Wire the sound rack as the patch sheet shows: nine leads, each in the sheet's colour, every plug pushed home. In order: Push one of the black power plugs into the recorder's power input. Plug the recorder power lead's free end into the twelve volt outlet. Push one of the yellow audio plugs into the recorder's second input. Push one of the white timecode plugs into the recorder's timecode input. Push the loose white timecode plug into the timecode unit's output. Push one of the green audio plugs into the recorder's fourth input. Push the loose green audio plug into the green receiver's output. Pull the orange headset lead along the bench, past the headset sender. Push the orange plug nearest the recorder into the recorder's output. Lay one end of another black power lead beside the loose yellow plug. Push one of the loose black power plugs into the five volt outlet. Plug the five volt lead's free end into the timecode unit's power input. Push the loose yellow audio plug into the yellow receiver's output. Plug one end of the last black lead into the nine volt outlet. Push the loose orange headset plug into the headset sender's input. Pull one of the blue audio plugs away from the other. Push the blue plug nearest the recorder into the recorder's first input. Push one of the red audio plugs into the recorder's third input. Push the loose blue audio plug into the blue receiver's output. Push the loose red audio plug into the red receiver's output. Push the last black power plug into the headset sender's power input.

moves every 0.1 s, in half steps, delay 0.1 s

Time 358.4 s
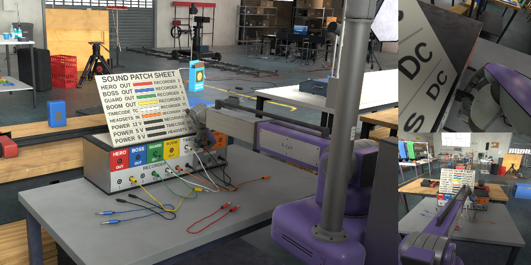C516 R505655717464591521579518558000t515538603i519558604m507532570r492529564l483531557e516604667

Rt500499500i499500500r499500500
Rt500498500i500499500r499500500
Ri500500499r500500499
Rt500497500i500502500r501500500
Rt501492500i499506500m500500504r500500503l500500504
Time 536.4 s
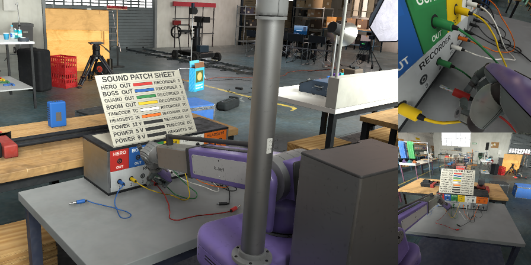C516 R457677660461588526577516562000t518535604i519559604m507532570r492529564l483531557e473625608

R484496520
R492494512t500503498m500500501l501500501
Ri501495497
R502498499
hold
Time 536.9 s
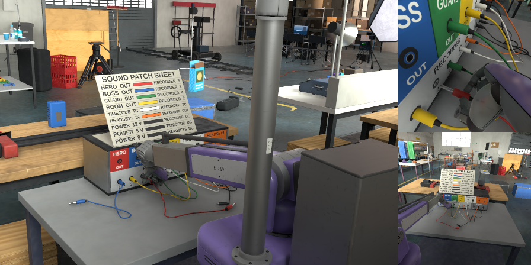C516 R454677664460588526576517562000t518535604i519560604m507532571r492529564l483530557e470625611

hold
hold
R501496502
R501494502
R500494504503498501500
R500494504503498503500
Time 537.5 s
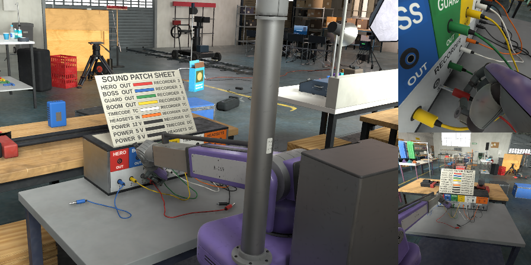C516 R454676664460588526576517562000t518535604i519560604m507532571r492529564l483530557e470625611

R500496504
R500496504
hold
R499498503
R499498503
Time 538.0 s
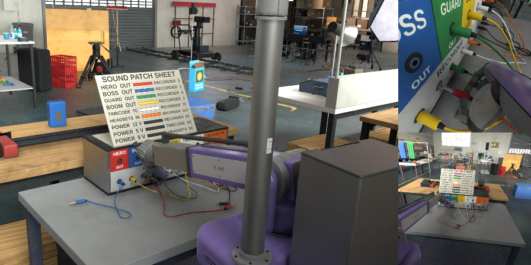C516 R453676665459587527576517563000t518535604i519560604m507532571r492529564l483530557e470625612

R498498505
R498496505
R497496503
R497498503
R496498506
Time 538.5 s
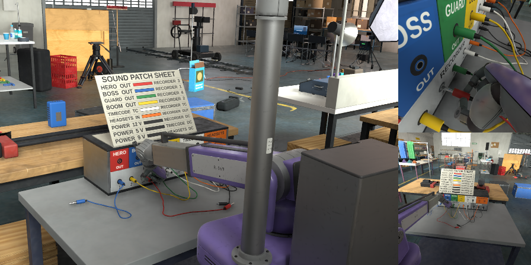C516 R452676666459587527576517563000t518535604i519560604m507532571r492529564l483530557e469625613

R495498509
R495496509
R493498509
R502498499t501505498i501493497
Rt501505497
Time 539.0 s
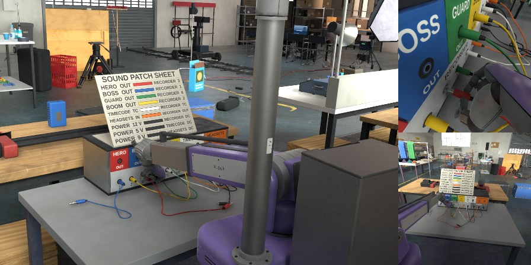C516 R451676668459587527576517563000t518535604i519560604m507532571r492529564l483530557e468625615

Ri501493496m500500499
hold
Rl501500500
hold
Rt500507496i501492496
R501498502t501512493i503488492m500500501r500501500l501501502
R497498503t502517489i504483488l501501501
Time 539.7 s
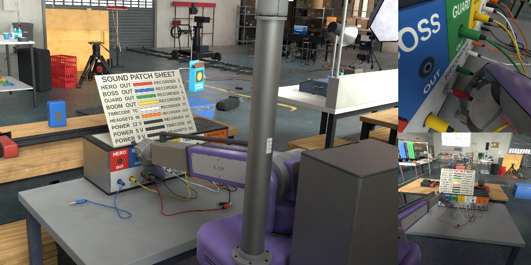C516 R451676668459587527576517563000t518535604i519559604m507532570r492529564l483531557e468625615

R496498506r500500499
R494498507
R495498509t503518488m500500499
R495498509l501500500
R493498509
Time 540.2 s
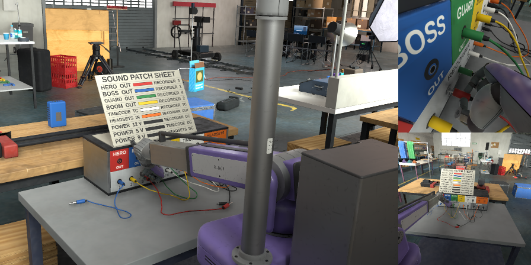C516 R450676669459587527576517563000t517536604i519558603m507532570r492529564l483531557e467625616

R491500510
R489500511
R490500513
R490498513
R489498511
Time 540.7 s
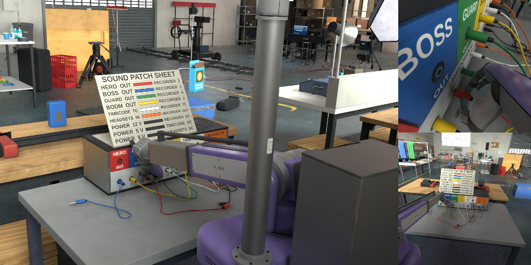C516 R449676671459587527576517563000t517536604i519558603m507532570r492529564l483531557e466625617

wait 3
R499498503
R501498502t503514492i503487492
Rt501505497i501496498l501500500
Rt499500500i500501500r500500501l501500500
Rt500499500r500500501l500500501
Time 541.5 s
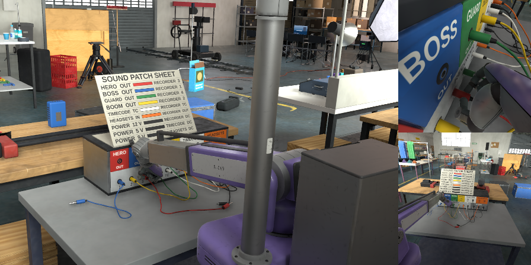C516 R448676671459587527576517563000t518536604i519560604m507532570r492529564l483531557e465625618

Rt500498500r500500499l500500501
Ri500500499r500500499l500501500
Rt500497500i499502500l500500499
Rt500495500i499505501m500500504r500500503l500500504
Rt500495500i499505502m500501507r499500503l500500505
Rt500498500m500500509r499501509l500500507
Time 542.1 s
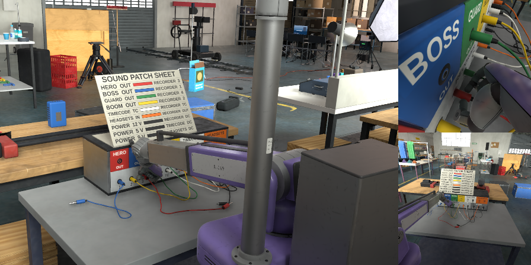C516 R448676672459587527576517563003t517530604i518564604m507532572r493529566l482531559e465625618

Ri500501501m499503510l500501509
Ri500499500m499502506r500501504
Rm500503506r500501503l500501505
Rm500501503r500501503l500501504
Rm500501503l500501502
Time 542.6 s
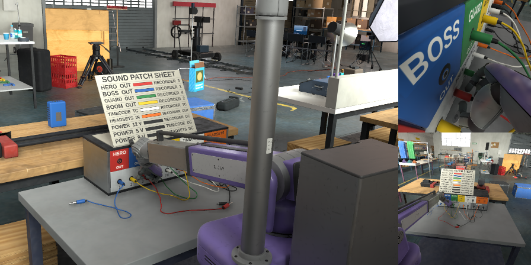C516 R448676672459587527576517563006t517529604i518565605m506535584r492531576l482532569e465625618

Rm500501503r499501502l500501502
Rm500501502
R503496497r500500501
R508492492
R514486487
R518482481
R519478474
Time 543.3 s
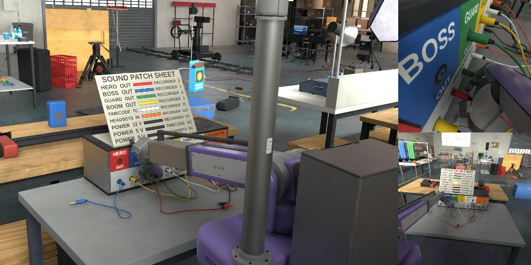C516 R449674670459587527576517563006t517530604i518565605m506536586r492531578l481533570e467623616

R520478465499496498500
R521478458500494496500
R519476446499490494500
R516476435501488493500
R503482431501480493500
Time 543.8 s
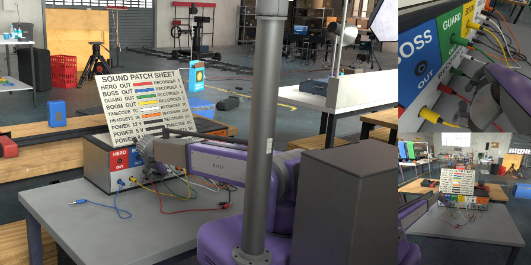C516 R454669660460588525573514567006t517530604i518565605m506536586r492531578l482533570e472618604

R487488434501474493500t500499500i500502500
R474490444502468495500
R467490447503466497500
R464490450503464497500t500499500
R461492449503462497500
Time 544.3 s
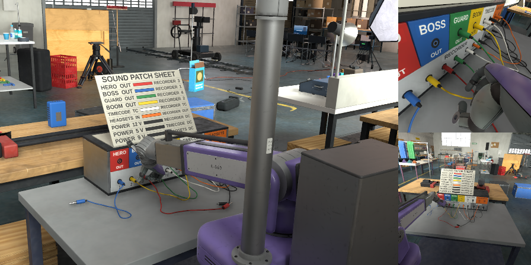C516 R449666644460590517555509583008t517529604i518567605m506536587r492531578l482533570e474616591

R460494452503462497500
R459494454503464497500
R457496460503464497500
R455498465504464498500
R451502473502464499500
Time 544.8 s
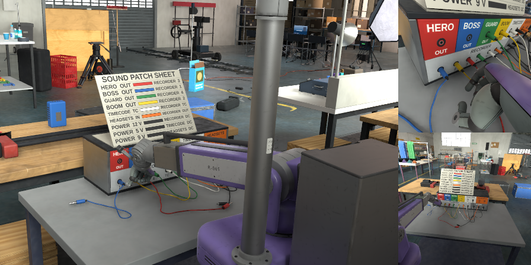C516 R437665632459591507526504597008t517528604i518567605m506536587r492531578l482533570e472616583

R446504480502464499500
R438510487503464501500
R433516496501464502500
R431520501501464502500
R429522502501464502500
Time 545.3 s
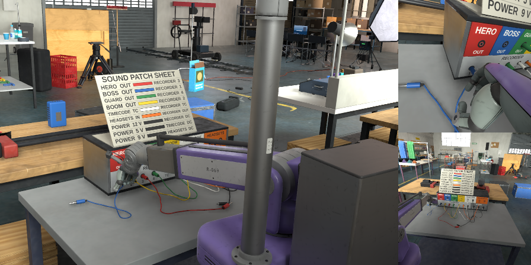C516 R422668628460591495495503600008t517528604i518567605m506536587r492531578l482533570e464619587

R427524503503464501500
R429526502503464501500
R434522504503464501500
R439520504501464502500
R445518508501470502500
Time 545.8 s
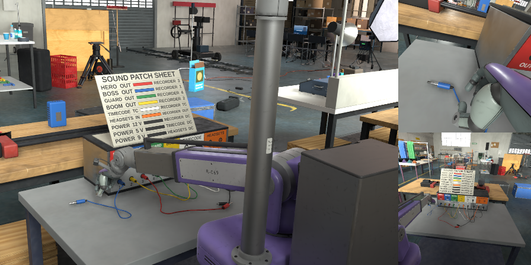C516 R404675628463592485464501593008t517528604i518567605m506536587r492531578l482533570e453625595

R449518513501478502500
R456520519501484502500
R464524522502486499500
R478524516
R492518508
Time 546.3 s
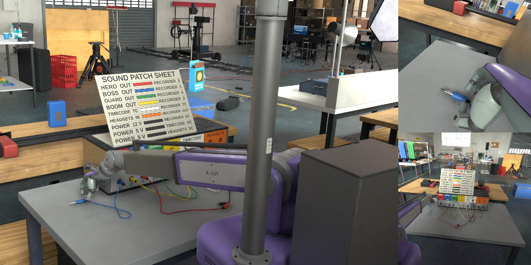C516 R392681632467592480448500585008t517528604i518567605m506536587r492531578l482533570e444631604

R503510501
hold
hold
R502496499
hold
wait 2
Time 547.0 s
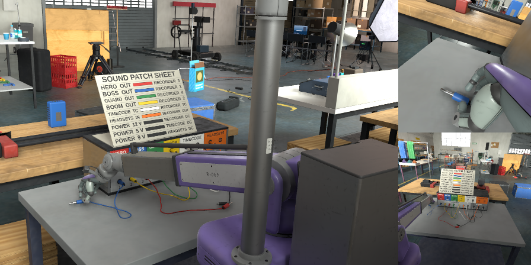C516 R392683632467592480448500585008t517528604i518567605m506536587r492531578l482533570e444633604

R504496498
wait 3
R503498501
R503502501
R503506503
R503506503
R503506503
R503506501
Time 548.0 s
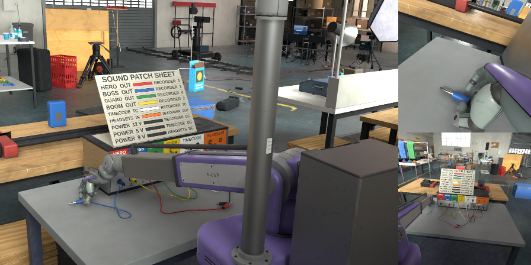C516 R392685633467592480448500585008t517528604i518567605m506536587r492531578l482533570e444634604

R504506500
R504506500
R504506500
R502506499
R502504499
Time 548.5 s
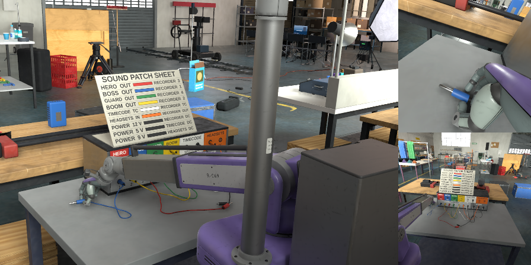C516 R392687633467592480448500585008t517528604i518567605m506536587r492531578l482533570e444636605

R502496499
hold
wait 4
Rt500502500i500498500
R504498498t500505500i500495500
Ri500495499
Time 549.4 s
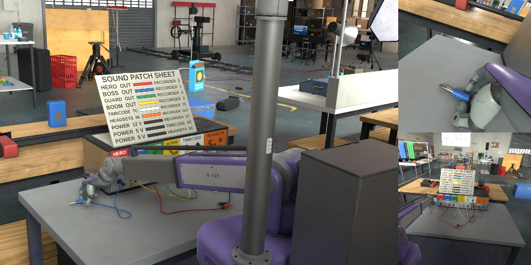C516 R392687633467592480448500585007t517529604i518566605m506536587r492531578l482533570e444636605

Ri501495499
Rt500502500i501495499
Ri501495499
Rt500498499i500499499
Rt500501498i500498498m500499498r500500498l501499499
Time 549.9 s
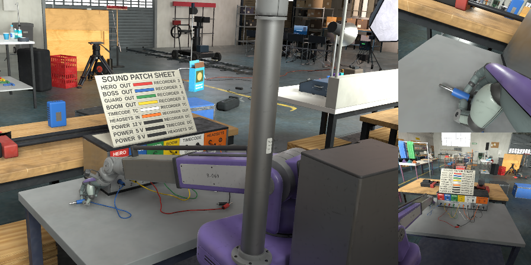C516 R392687633467592480448500585000t517533605i519560604m506536587r492531578l482533570e445636605

R503500501t500503498i500498498m500498496r500499496l501499496
Rt501505499i501497499m500498496r500499496l502499496
R502500499i501496499m500498496r500499496l502499496
R502500499m500498496r500499496l501500496
Rm500499496r500499496l501499496
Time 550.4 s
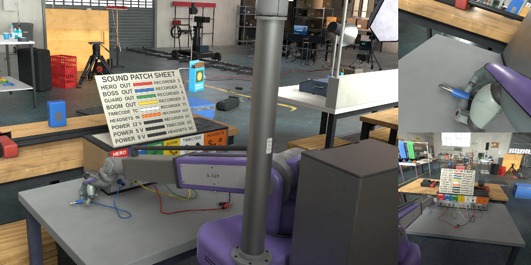C516 R392687633467592480448500585000t518534604i519559604m507534582r492530574l483531565e445636605

Rt500502499m500499496r500499496l501499496
Rm500499496r500499496l501500497
Rm500499496r500499496
hold
Rm500500497r500500497l500500499
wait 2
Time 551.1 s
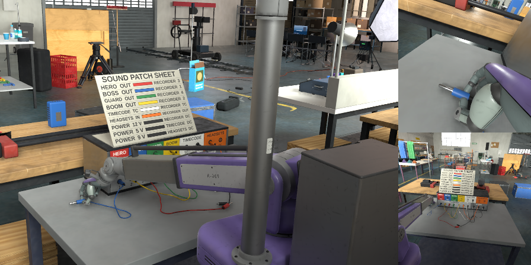C516 R392687633467592480448500585000t518535604i519560604m507532573r492529567l483531559e445636605

Rt500504498i501493496r500501498
Rt500507496i501490494m500500499r500500497
Rm500500498l501500499
Rm500500498r500500497
Rm500500498
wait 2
R502490499
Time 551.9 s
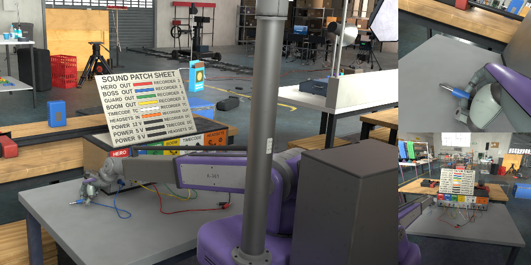C516 R392687633467592480448500585000t518535604i519559604m507532571r492529565l484531557e445636605

R502484499
R502478499t500506496i502492495m500500499r499500498
R504476498
R508476499
R514478496
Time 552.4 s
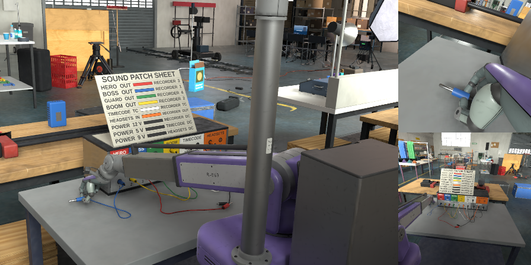C516 R392683633467592480448500585000t518535604i519559604m507532570r492529565l483531557e445632604

R515480494498500501500
R517482493498502501500t499502498i500494497r500500498l500501500
R518482490498508501500t499501499i500495498
R523480488500516500500m500500501l500500501
R532476482500524500500
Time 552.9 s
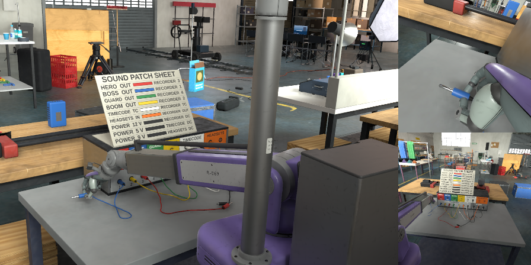C516 R396679631466592480451501587000t518535604i519560604m507532570r492529564l483531556e448628601

R543472478497528499500t500502498
R554468475497532499500i501494497l501500501
R564466477497536499500t500503497i501493496
R566466483497538499500t500504497i501492496
R564470492495536498500t500505497i502491495
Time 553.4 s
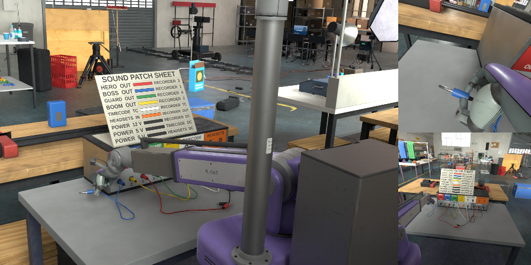C516 R408672626462592489477502597000t518535604i519560604m507532571r492529564l483531557e457621588

R563472499496536500500t500506496i502491494m500500499l501500500
R564472503497538499500t500507496i502490494
R565474505497538499500
R565476509496538500500
R565476514496536500500
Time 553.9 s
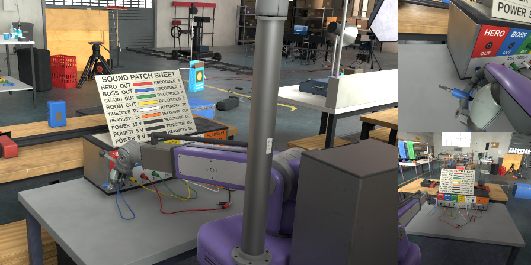C516 R424666627460591498509506599000t517535604i519559604m507532570r492529564l483531556e465615583

R565474516497536499500
R564472516497538499500
R559474521497538499500
R553476527496536500500
R547480534496534500500
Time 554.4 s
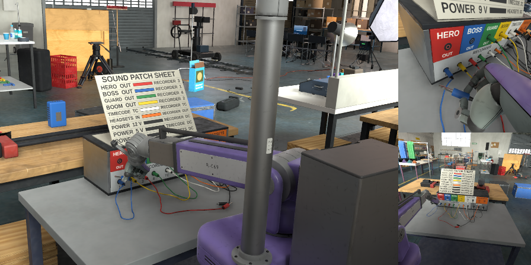C516 R439659632460591509539509591000t517535604i519559604m507532570r492529564l483531556e470609584

R541484541497532499500
R536486548497530499500
R532488554498530501500
R527490558498530501500
R524492557498530501500
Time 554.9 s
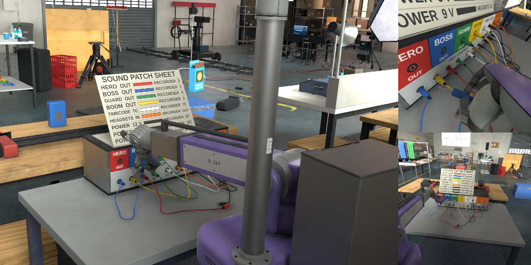C516 R448656644463591517563511577000t517535604i519559604m507532570r492529564l483531556e469606595

R520492552498528501500
R515494541500522500500
R510494535500516500500t501508495
R506494530500510500500
R502496530
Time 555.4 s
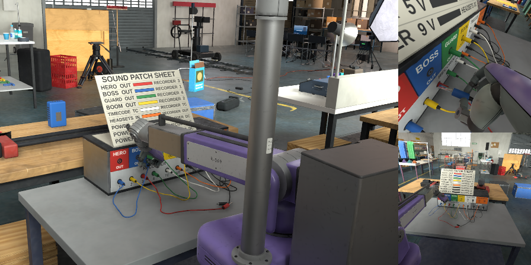C516 R451655655466591522576513563000t517535604i519559604m507532570r492529564l483531556e466605605

R498496525
R493498518
R493498509
hold
hold
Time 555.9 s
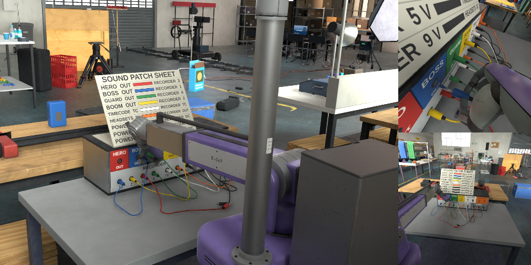C516 R450655660467592523577512563000t518535604i519559604m507532570r492529564l483531556e464605609

hold
R502496499503500501500
R501496502503502503500
R499494503504502505500
R496494502504504505500
R498494501
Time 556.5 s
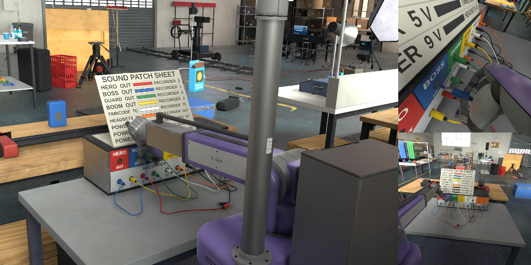C516 R450654661465590525577513562000t518535604i519559604m507532570r492529564l483531556e464605609

R498496501
R499498503
R498500505
hold
R500498504
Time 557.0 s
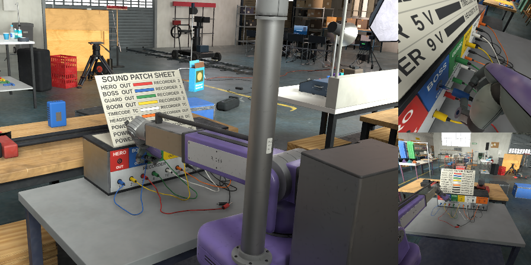C516 R448654662465590526578513561000t518535604i519559604m507532570r492529564l483531556e463605610

R498498505
R498498505
R496498506
R496498506
R494498507
